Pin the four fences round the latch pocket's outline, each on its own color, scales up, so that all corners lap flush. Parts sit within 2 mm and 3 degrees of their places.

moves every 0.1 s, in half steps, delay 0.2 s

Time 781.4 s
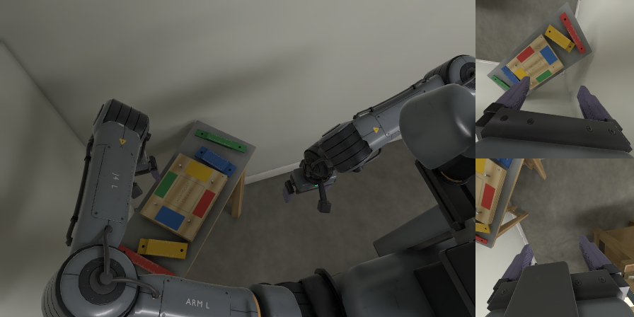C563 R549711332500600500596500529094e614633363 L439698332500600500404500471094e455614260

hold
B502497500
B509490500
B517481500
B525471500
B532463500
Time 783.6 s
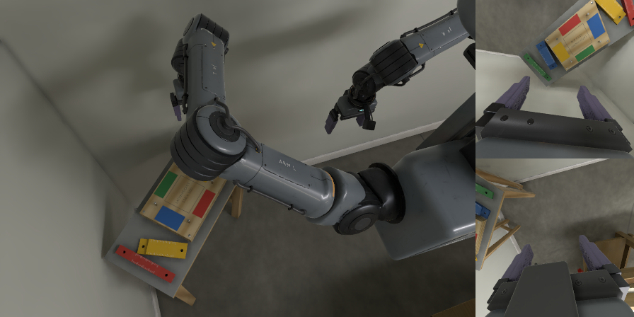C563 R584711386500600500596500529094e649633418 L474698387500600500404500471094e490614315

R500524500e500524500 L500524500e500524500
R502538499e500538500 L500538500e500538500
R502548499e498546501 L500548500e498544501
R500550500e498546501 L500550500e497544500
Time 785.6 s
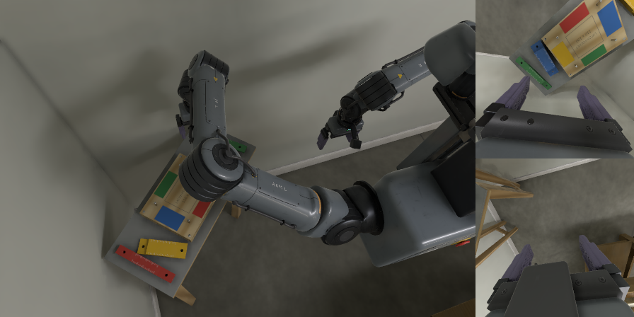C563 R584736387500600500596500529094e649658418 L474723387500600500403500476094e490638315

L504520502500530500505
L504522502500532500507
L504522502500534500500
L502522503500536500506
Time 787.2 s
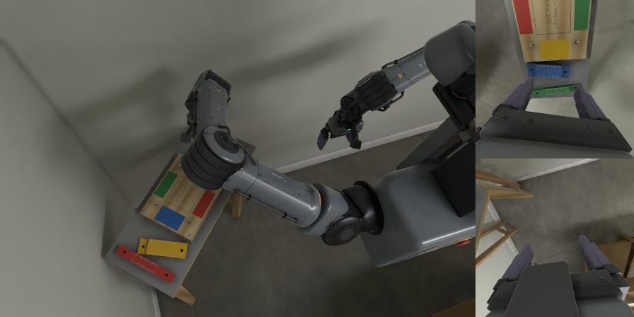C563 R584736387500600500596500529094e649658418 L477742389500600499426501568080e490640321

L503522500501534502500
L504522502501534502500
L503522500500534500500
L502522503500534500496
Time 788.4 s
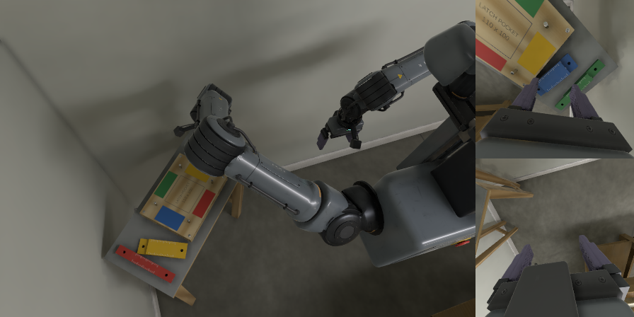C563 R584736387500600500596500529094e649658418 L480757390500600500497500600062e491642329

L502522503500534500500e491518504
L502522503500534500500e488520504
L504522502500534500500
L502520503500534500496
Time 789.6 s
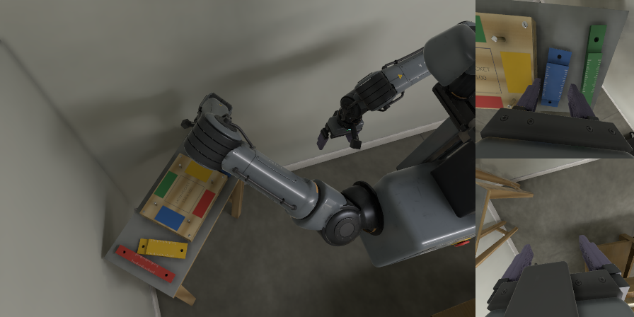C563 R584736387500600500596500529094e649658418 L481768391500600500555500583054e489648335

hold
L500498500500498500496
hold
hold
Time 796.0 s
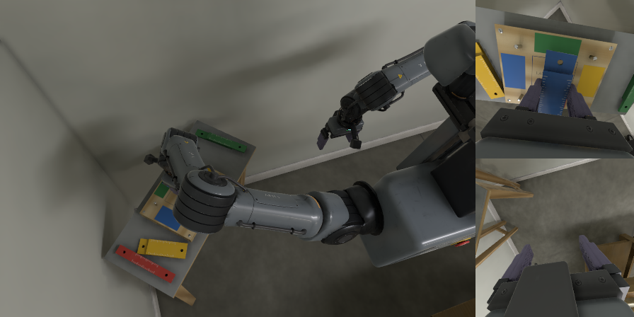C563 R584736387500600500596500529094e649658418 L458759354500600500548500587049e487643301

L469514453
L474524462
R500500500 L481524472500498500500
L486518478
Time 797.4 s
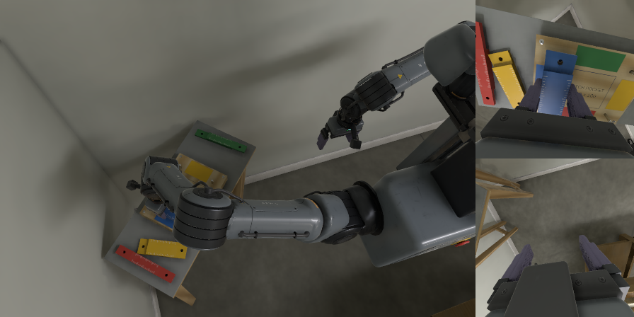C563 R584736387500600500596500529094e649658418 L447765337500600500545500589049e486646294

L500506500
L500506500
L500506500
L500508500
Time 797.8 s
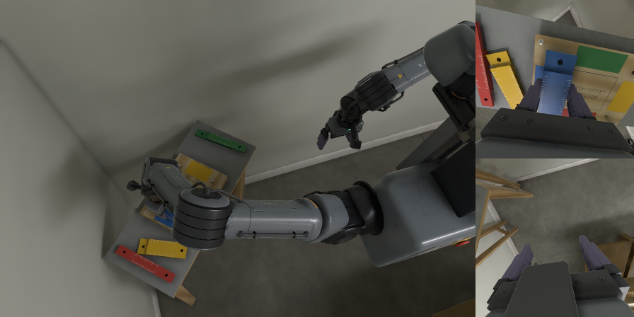C563 R584736387500600500596500529094e649658418 L447767338500600500545500589049e485647295

L500508500
L501506502
L500506500
L500508500
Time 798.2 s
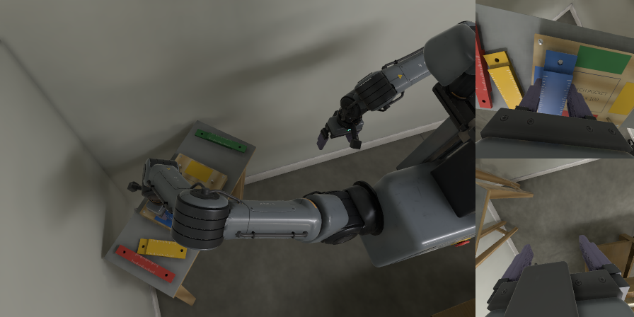C563 R584736387500600500596500529094e649658418 L447769338500600500545500589049e485648295

L500508500
L498508501
L497508500
L499508498
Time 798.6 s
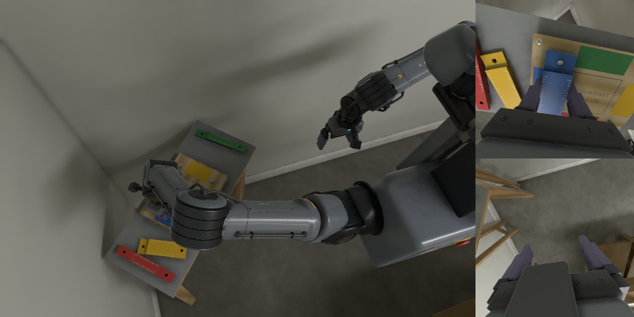C563 R584736387500600500596500529094e649658418 L447770338500600500545500589049e484650295

L500506500
L500504500
L500502500
L502502499
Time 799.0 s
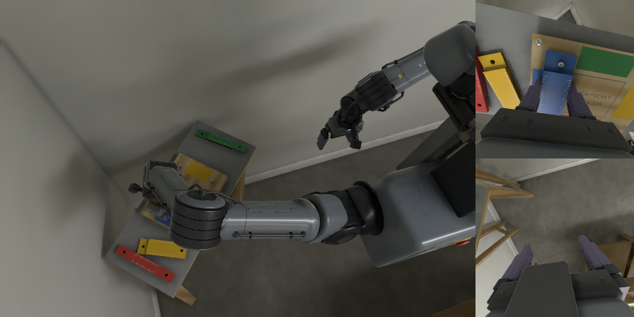C563 R584736387500600500596500529094e649658418 L447772338500600500545500589049e484651295

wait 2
L500502500
L500504500
hold
L503506500
hold
L500500500
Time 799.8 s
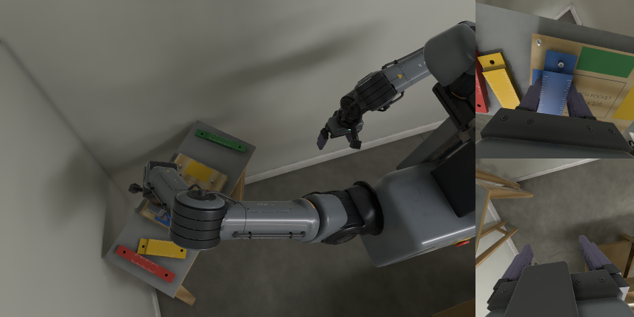C563 R584736387500600500596500529094e649658418 L447772338500600500545500589049e484651295

hold
hold
hold
hold
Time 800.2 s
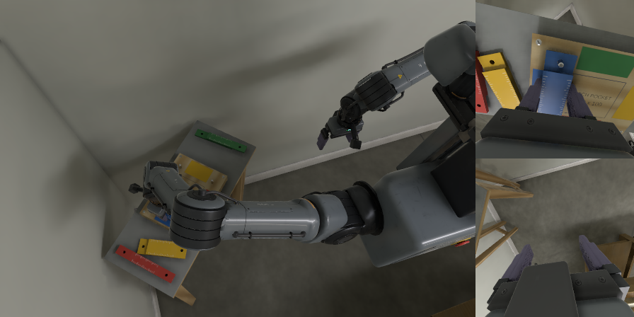C563 R584736387500600500596500529094e649658418 L447772338500600500545500589049e484651295

hold
L500500500500500500515
L500500500500500500513
hold
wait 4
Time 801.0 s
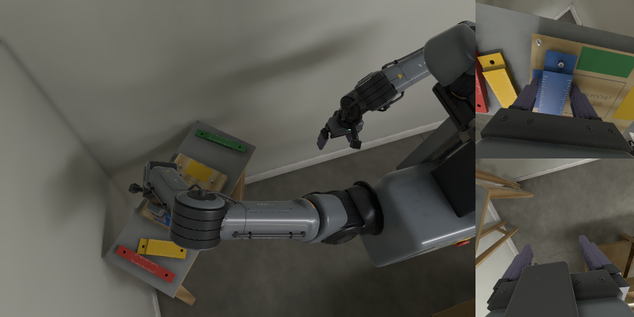C563 R584736387500600500596500529094e649658418 L447772338500600500545500589062e484651295

hold
L500486500
L500472500
L501456504
L505448514
L518452537500498500500
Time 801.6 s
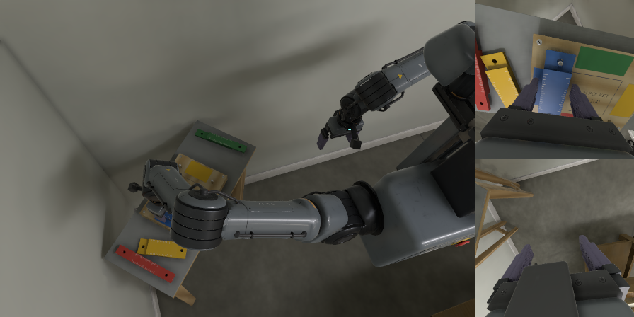C563 R584736387500600500596500529094e649658418 L447769338500600500545500589062e485649295

L531466554
L536484563499498498500
L535496566499498498503
L536502568500498500500
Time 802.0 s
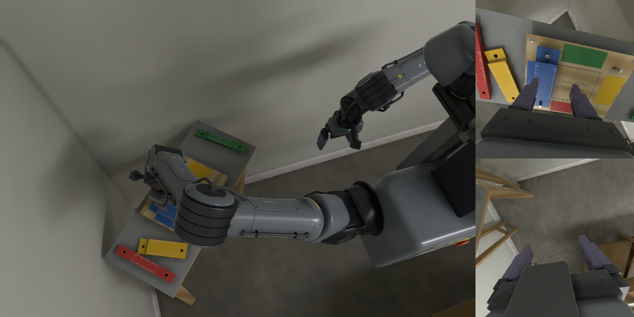C563 R584736387500600500596500529094e649658418 L450760345500600500545500590062e487644296

L539502568500498500496
L538502567
L538502567500498500490
L536500568
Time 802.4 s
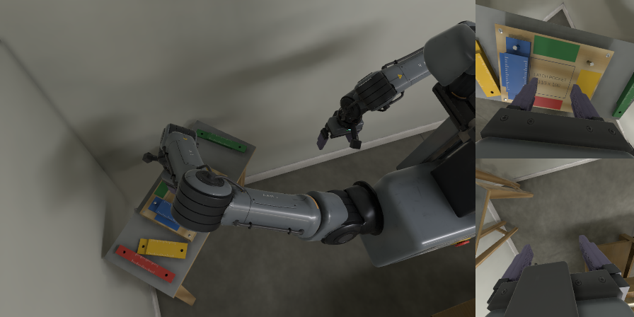C563 R584736387500600500596500529094e649658418 L460759361500600499543501590065e485646306

L538500569502498499497
L537500572502498499500
L537500572500498500497
L536502571501498502500
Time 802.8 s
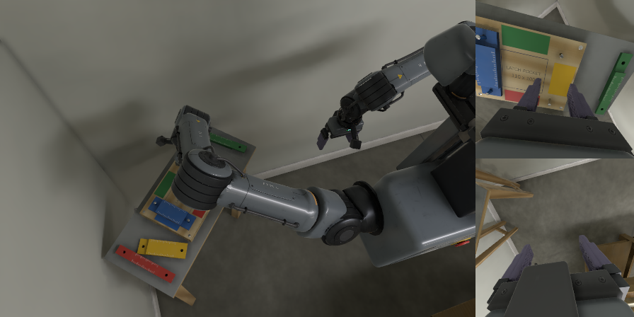C563 R584736387500600500596500529094e649658418 L467759374500600499542500591053e485647315

L538504569502498499500
L538504567502498499500
L535508566500498500496
L533520563500498500500
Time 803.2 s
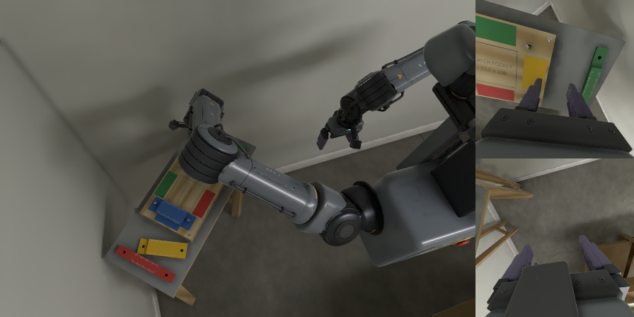C563 R584736387500600500596500529094e649658418 L475760390500600500540500592050e488647329

L532534559
L529540551
L524540542501498502500
L517532532
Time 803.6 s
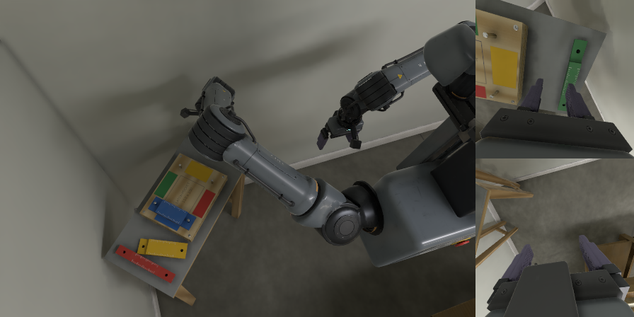C563 R584736387500600500596500529094e649658418 L483764404500600499539500592046e492650343

L511522522500500500503e498526517
L506510511
hold
hold
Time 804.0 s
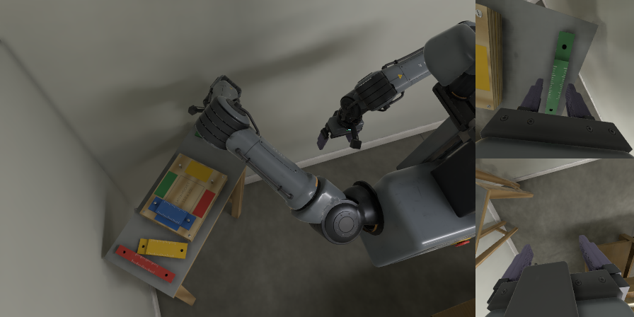C563 R584736387500600500596500529094e649658418 L487771411500600499539501592046e493656351

L499500498502498499495
hold
L500500500500500500500
hold
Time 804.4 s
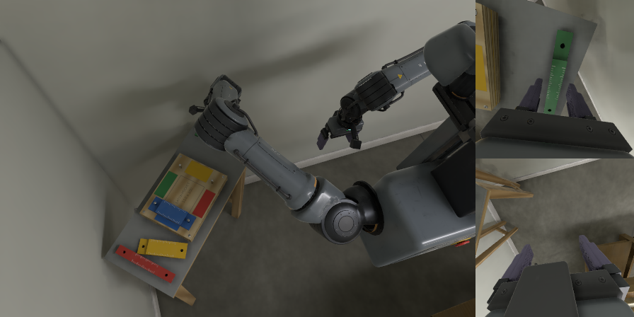C563 R584736387500600500596500529094e649658418 L487772412500600500538500592049e493656351

hold
hold
hold
L501504502
L501510502
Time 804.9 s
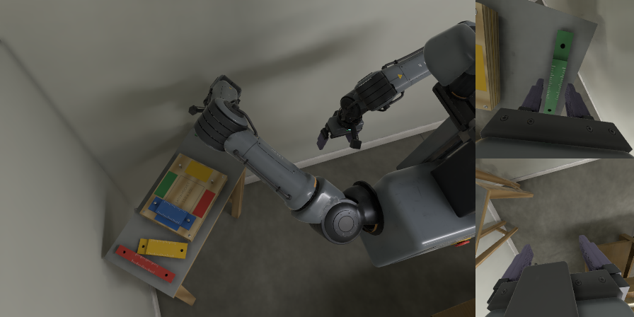C563 R584736387500600500596500529094e649658418 L487772412500600500538500592044e493656351

L501512502
L503510500
L503510500
L503512500
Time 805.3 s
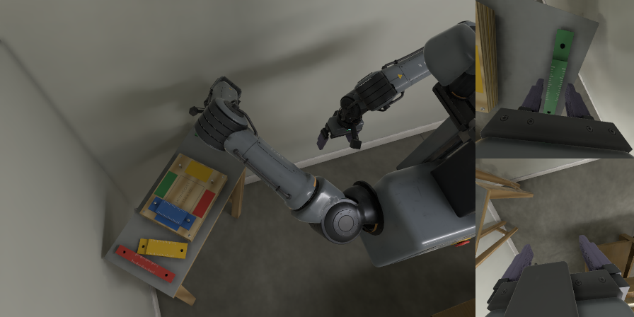C563 R584736387500600500596500529094e649658418 L487774412500600500538500592044e493657352

L501512502
L500510500
L500510500
L500510500
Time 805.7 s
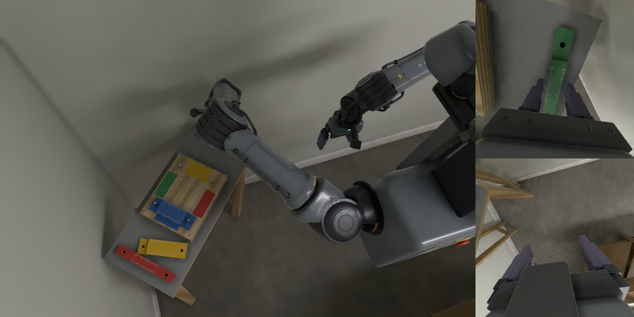C563 R584736387500600500596500529094e649658418 L488776412500600500538500592044e493659353

L500512500
L500512500
L500512500
L500510500
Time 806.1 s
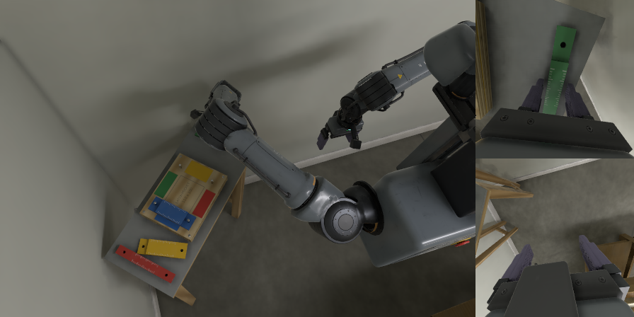C563 R584736387500600500596500529094e649658418 L488779412500600500538500592044e493660353

L500510500
hold
L500502500
hold
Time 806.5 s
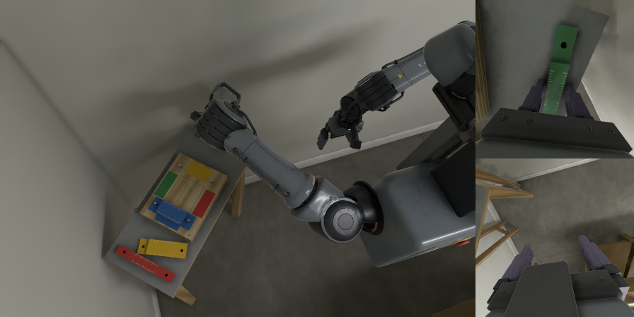C563 R584736387500600500596500529094e649658418 L488781412500600500538500592044e493662354

hold
L500500500500500500460
L500500500500500500460
L500500500500500500460
hold
L500500500500500500469
hold
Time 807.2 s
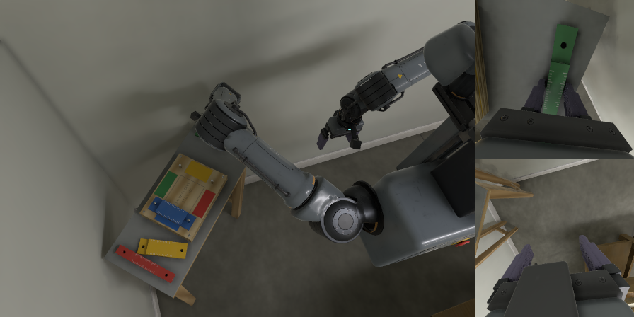C563 R584736387500600500596500529094e649658418 L488781412500600500538500592030e493662354

hold
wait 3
L500490500
L500476500
L500462500
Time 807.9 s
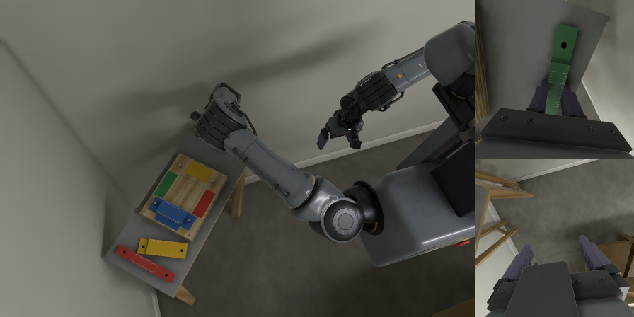C563 R584736387500600500596500529094e649658418 L488780412500600500538500592029e493661354

L499450498500502500500
L491442492500506500500
L484440482500510500500
L477446473500516500500
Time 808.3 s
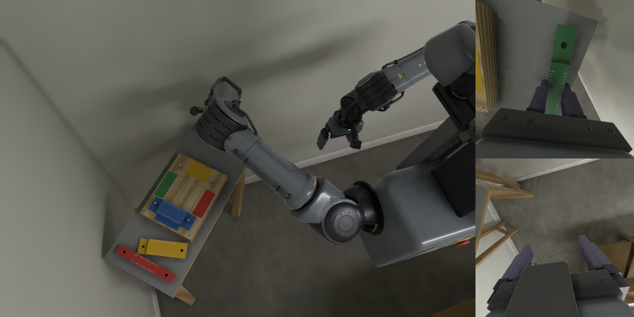C563 R584736387500600500596500529094e649658418 L488772412500600500539500592029e493657351

L471456465498522501500
L468472459497528500500
L463486455499532498500
L463494455500534500500
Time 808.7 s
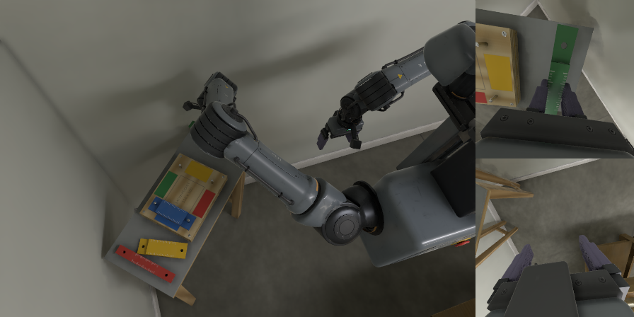C563 R584736387500600500596500529094e649658418 L482761405500600500552500586029e492649343

L466498458500534500500
L467500463500534500500
L468502464500534500500
L469500466500536500500
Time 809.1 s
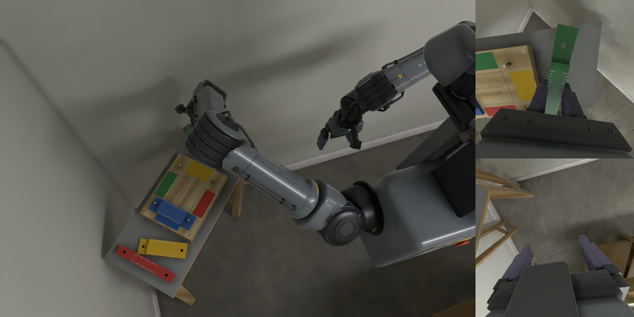C563 R584736387500600500596500529094e649658418 L474760396500600500572500569029e490646335

L470500467500536500500
L471500469500534500500
L471500469500534500500
L473500468498536501500
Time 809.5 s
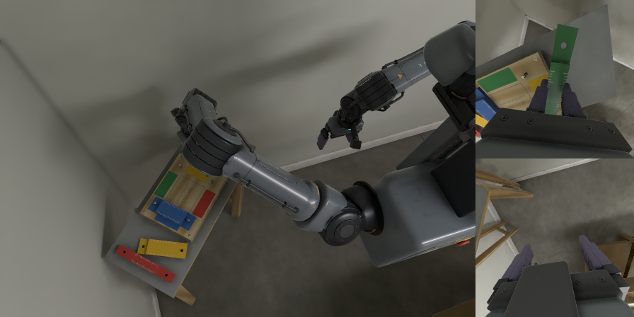C563 R584736387500600500596500529094e649658418 L467760388500600500588500548029e489645330

L474500469500536500500
L474500469500534500500
L473500468500534500500
L473500468500536500500
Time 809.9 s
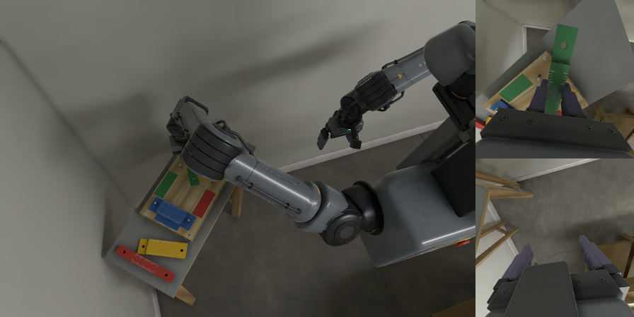C563 R584736387500600500596500529094e649658418 L462760381500600500598500522029e489643327

L474498469500536500500
L472500466500534500500
L470500467500534500500
L471500465500534500500
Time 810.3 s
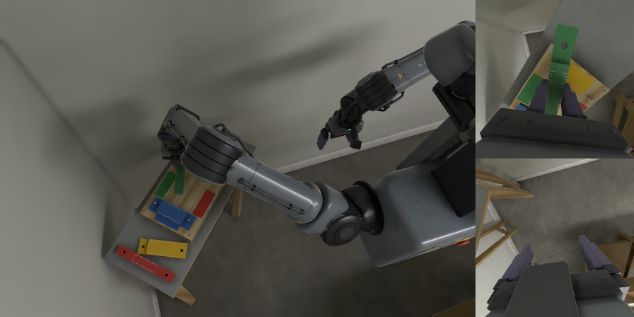C563 R584736387500600500596500529094e649658418 L456760374500600500600500495029e489642324

L472502466500536500500
L471512469501532502500
L473520471501528502500
L479522476500522500500
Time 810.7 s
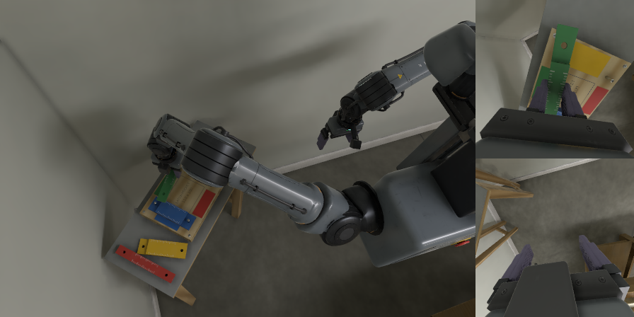C563 R584736387500600500596500529094e649658418 L449761367500600500595500469029e490641322

L485518484500516500500
L492510493
L498502497498502501500
hold
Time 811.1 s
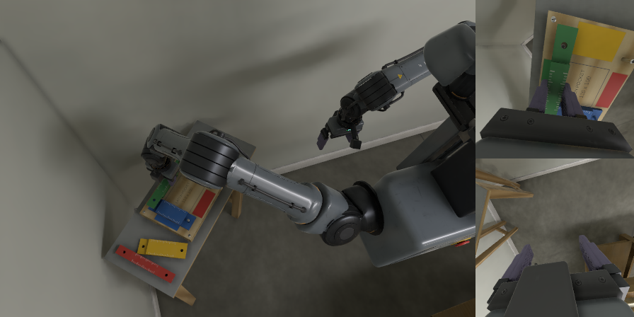C563 R584736387500600500596500529094e649658418 L445765362500600500589500455029e488643322

L500498500500500500500
L500500500
L500502500
L502504499
L500504497
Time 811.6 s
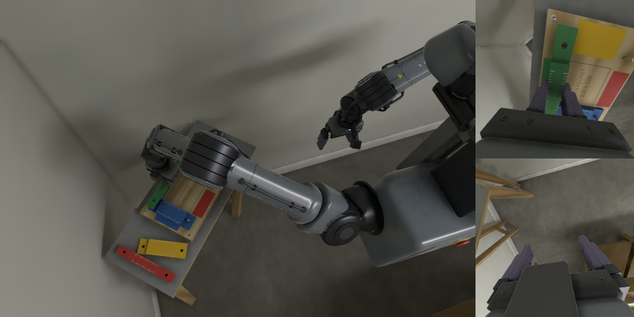C563 R584736387500600500596500529094e649658418 L445765362500600500589500455029e488643322

L499506498
L500506500
L500506500
L500508500
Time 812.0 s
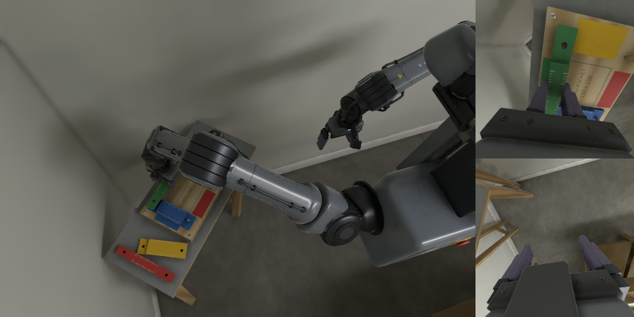C563 R584736387500600500596500529094e649658418 L445766362500600500589500455029e488644322

L500508500
L500506500
L500506500
L500508500
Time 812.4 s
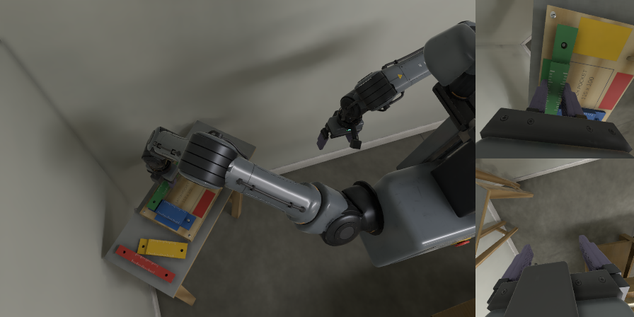C563 R584736387500600500596500529094e649658418 L445768362500600500589500455029e487645323

L500508500
L500500500500500500500
hold
hold
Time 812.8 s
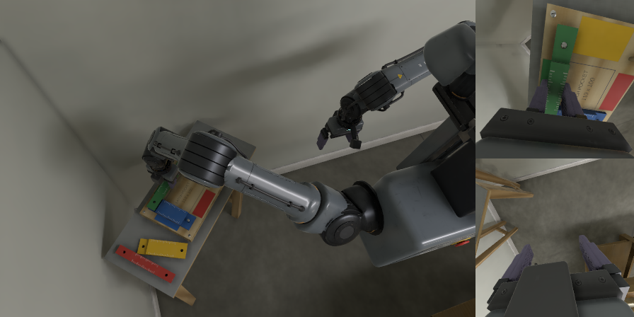C563 R584736387500600500596500529094e649658418 L445769362500600499589500455029e487645324

hold
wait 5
L501500502
hold
L500502500502502499500
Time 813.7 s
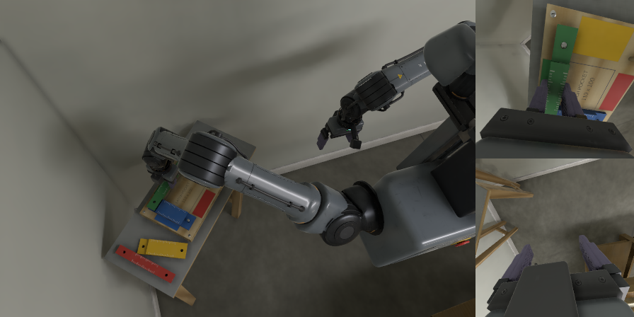C563 R584736387500600500596500529094e649658418 L445768362500600499589500455029e487645323

L500502500
L500502500500500500500
L502502499
L502504499
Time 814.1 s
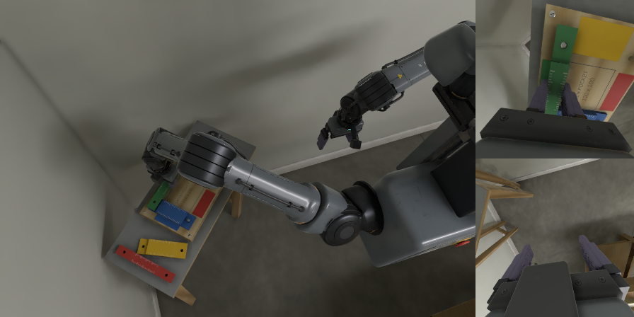C563 R584736387500600500596500529094e649658418 L445769362500600500589500454029e487645323

hold
L500504500
L500504500
hold
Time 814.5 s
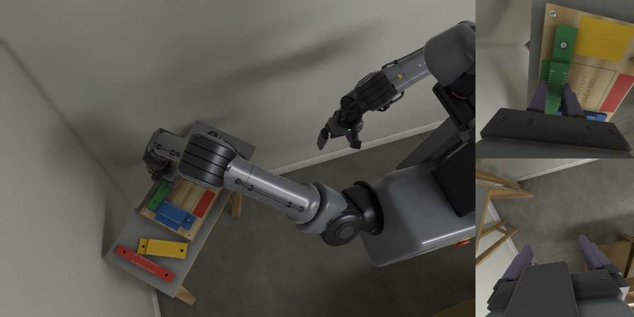C563 R584736387500600500596500529094e649658418 L445770362500600500589500455029e487646323

L502502499
L500504500
hold
L500502500
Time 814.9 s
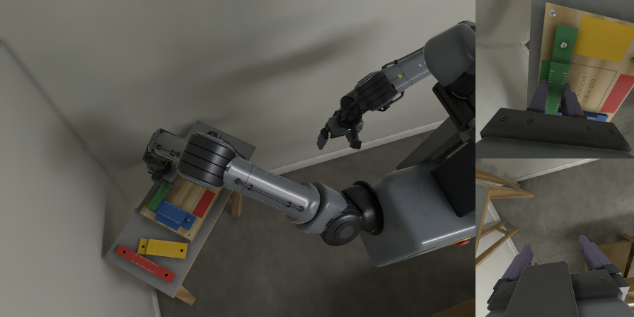C563 R584736387500600500596500529094e649658418 L445770362500600500589500455029e487646323

L500502500
L500504500
hold
L500504500
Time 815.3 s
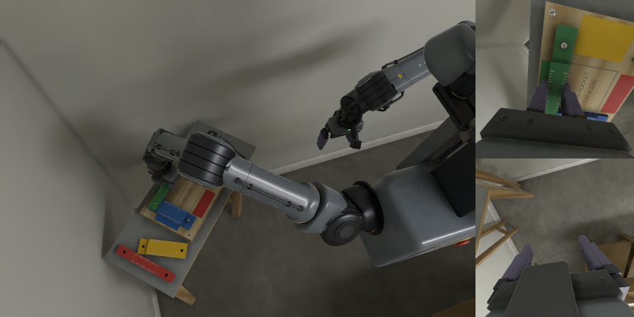C563 R584736387500600500596500529094e649658418 L445771362500600499589500455029e486647324

L500506500
hold
L500506500
L500508500
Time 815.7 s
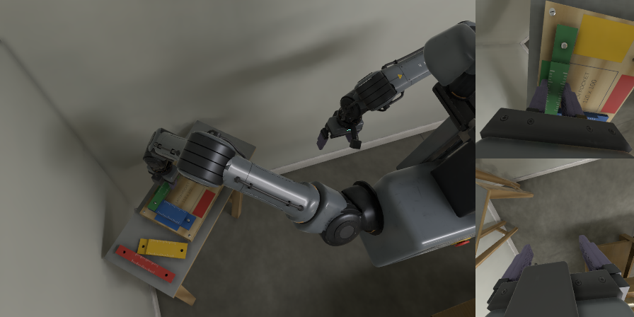C563 R584736387500600500596500529094e649658418 L445771362500600499589499455029e486647324

hold
L500500500500500500500
hold
hold
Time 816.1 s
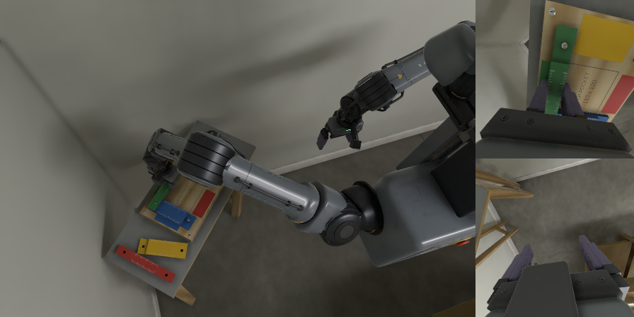C563 R584736387500600500596500529094e649658418 L445771362500600499589499454029e486647324

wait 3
L500500500503500500500
hold
L497500500
hold
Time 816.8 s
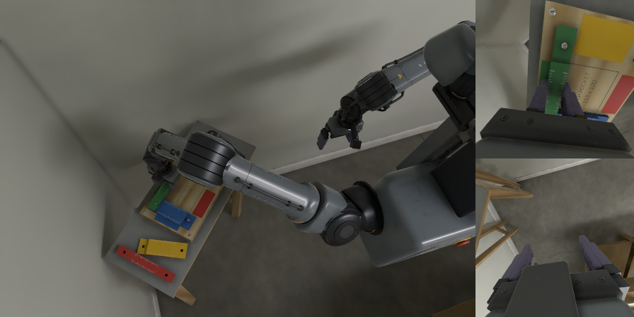C563 R584736387500600500596500529094e649658418 L445771362500600499589500455029e486647324

hold
L498500501
L500502500
L498502501
L498502501
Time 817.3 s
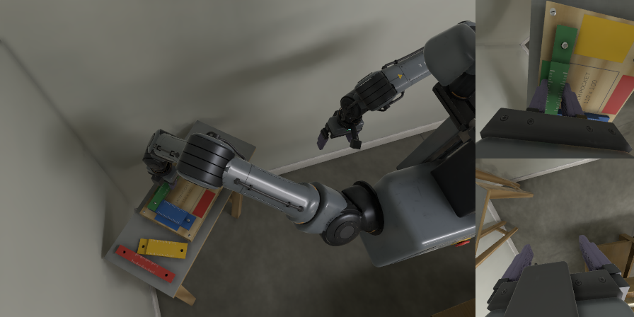C563 R584736387500600500596500529094e649658418 L445771362500600500589500455029e486647324

L498502501
L498504501
hold
L500506500
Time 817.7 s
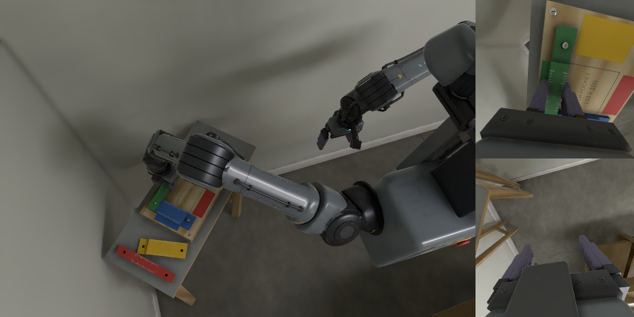C563 R584736387500600500596500529094e649658418 L445772362500600500589500455029e486647323

L501506502
L501506502
hold
L500506500
